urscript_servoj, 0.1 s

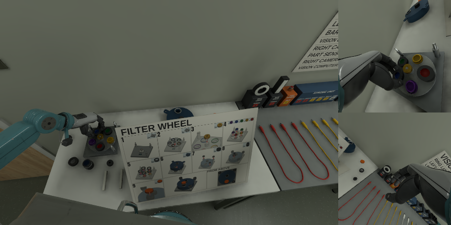R joints 41 56 5 99 70 -98 -12, 471 -438 343, 0 0 -100, 92 39 0, 34, tips 15 22 124, 24 71 125, 6 71 125. L joints -6 54 -5 102 59 -46 -13, 406 390 40, 0 0 -100, -92 38 0, 28, tips 15 -26 124, 24 -69 125, 6 -68 125. Torso joints 370. Base. Head 10 52. Camera 121 13 619, 60 11 -79, 18 -98 0
servoj([0.7121, 0.9785, 0.0788, 1.7230, 1.2300, -1.7164, -0.2030]) # right
rq_move(164) # right
set_thumb([0.015, 0.022, 0.124]) # right
set_index([0.024, 0.071, 0.125]) # right
set_middle([0.006, 0.071, 0.125]) # right
servoj([-0.1105, 0.9395, -0.0848, 1.7859, 1.0313, -0.8055, -0.2328]) # left
rq_move(181) # left
set_thumb([0.015, -0.026, 0.124]) # left
set_index([0.024, -0.069, 0.125]) # left
set_middle([0.006, -0.068, 0.125]) # left
set_torso([0.370])
set_base([0.000, 0.000, 0.0000])
set_head([0.1806, 0.9093])

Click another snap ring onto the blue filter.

servoj([0.7131, 0.9783, 0.0780, 1.7227, 1.2298, -1.7166, -0.2028]) # right
set_thumb([0.015, 0.022, 0.125]) # right
set_index([0.023, 0.071, 0.125]) # right
set_middle([0.006, 0.072, 0.126]) # right
servoj([-0.1097, 0.9386, -0.0864, 1.7835, 1.0311, -0.8052, -0.2342]) # left
rq_move(177) # left
set_thumb([0.015, -0.024, 0.124]) # left
set_index([0.024, -0.070, 0.125]) # left
set_middle([0.006, -0.069, 0.126]) # left
